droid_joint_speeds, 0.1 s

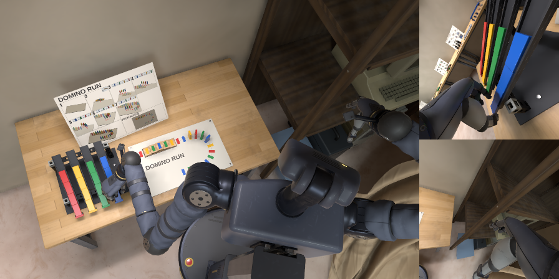R joints 4 136 43 133 119 -66 66, 349 -175 586, 0 0 -100, 100 0 0, 96, tips 15 -12 123, 21 106 124, 4 106 125, -13 107 122, -28 104 102. L joints -31 17 40 106 -6 -106 82, 91 562 67, -24 -17 -96, 56 -83 1, 23, tips 15 -21 124, 15 -74 125, 6 -43 74, -10 -40 66, -21 -39 59. Torso joints 815. Base. Camera -185 245 1470, 39 -1 -92, 19 -98 9

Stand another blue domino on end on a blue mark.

[0.02, 0.00, 0.01, 0.01, 0.01, -0.01, 0.01, 0.00, 0.000, 0.000, 0.000, 0.000, 0.000, 0.000, 0.000, 0.000, 0.000, 0.000, 0.000, 0.000, 0.000, 0.000, 0.000, 0.02, -0.01, -0.02, -0.11, -0.02, 0.10, 0.02, 0.77, 0.000, 0.000, 0.000, 0.000, 0.000, 0.000, 0.000, 0.000, 0.000, 0.000, 0.000, 0.000, 0.000, 0.000, 0.000, 0.000, 0.000, 0.000, 0.00]
